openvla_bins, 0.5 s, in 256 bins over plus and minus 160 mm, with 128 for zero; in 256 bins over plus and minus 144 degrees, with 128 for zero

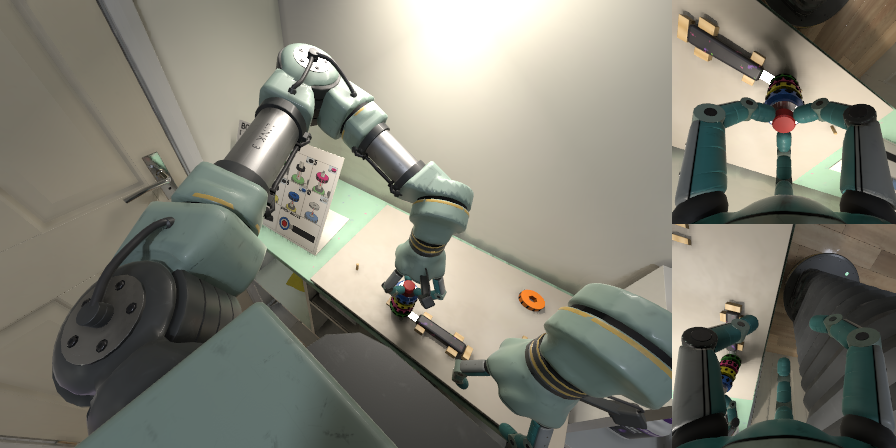R 241 263 386, 0 69 72, -81 42 -40, 66, tips 0 -41 146, 35 21 147, -36 21 147. L 157 140 546, 0 70 72, -93 27 -26, 24, tips 0 20 132, 18 -9 132, -18 -10 132. Base. Camera 1441, 0 -69 -72

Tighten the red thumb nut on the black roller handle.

128 128 128 128 128 128 119 128 128 128 128 128 128 128 128 128 128 127 127 128 88 87 62 128 131 129 132 125 128 125 126 128 128 128 128
